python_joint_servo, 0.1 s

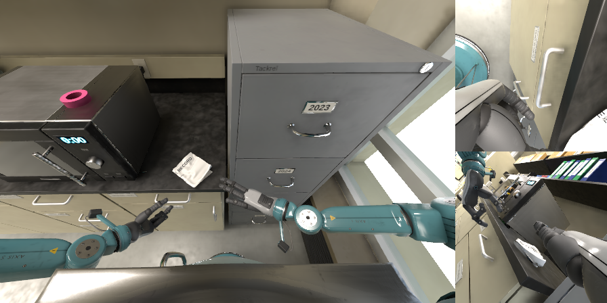R joints 47 53 -102 120 -61 -24 107, 320 -45 914, 30 49 -82, 44 69 57, 29, tips 55 105 74, 27 143 97, 4 153 102. L joints 56 74 -123 129 -51 -31 -78, 308 208 918, 74 -67 -3, 2 -2 100, 32, tips 15 -14 124, 15 -79 125, 6 -43 74. Torso joints 398. Camera 117 -1 1449, 63 -1 -78, -2 -100 0
right.servo_j([0.819, 0.919, -1.784, 2.097, -1.067, -0.413, 1.860])
right.gripper.move(0.029)
right.move_thumb(0.055, 0.105, 0.074)
right.move_index(0.027, 0.143, 0.097)
right.move_middle(0.004, 0.153, 0.102)
left.servo_j([0.969, 1.297, -2.140, 2.243, -0.885, -0.543, -1.361])
left.gripper.move(0.032)
left.move_thumb(0.015, -0.014, 0.124)
left.move_index(0.015, -0.079, 0.125)
left.move_middle(0.006, -0.043, 0.074)
torso.move(0.398)

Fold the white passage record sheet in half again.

right.servo_j([0.819, 0.919, -1.783, 2.096, -1.069, -0.412, 1.862])
right.gripper.move(0.028)
left.servo_j([0.963, 1.286, -2.137, 2.228, -0.887, -0.545, -1.352])
left.move_index(0.015, -0.078, 0.125)
